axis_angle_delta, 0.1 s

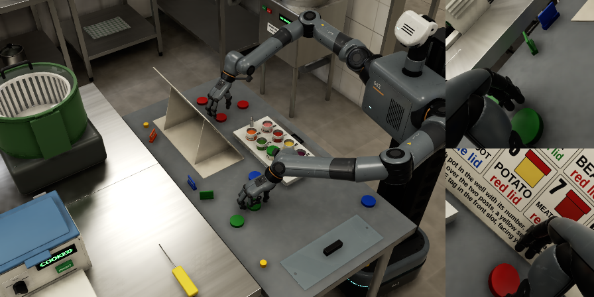R 587 -470 48, 0 0 -100, 96 26 0, 66, tips 16 6 124, 27 88 125, 6 88 125, -13 40 67. L 688 26 22, 0 0 -100, -99 17 0, 64, tips 16 -6 124, 27 -87 125, 6 -87 125, -13 -40 67. Base. Camera 1240 1019 1349, -29 -67 -68, -90 43 -3

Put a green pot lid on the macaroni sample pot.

right position: 0.0 0.0 0.0; gripper: 6.6; thumb: 0.0 0.0 0.0; index: 0.0 0.0 0.0; middle: 0.0 0.0 0.0; ring: 0.0 0.0 0.0
left position: 0.0 0.0 -0.2; rotation: 0.06 -0.99 0.13 0.1; gripper: 6.4; thumb: 0.0 0.0 0.0; index: 0.0 0.0 0.0; middle: 0.0 0.0 0.0; ring: 0.0 0.0 0.0
base: 0.0 0.0 0.0
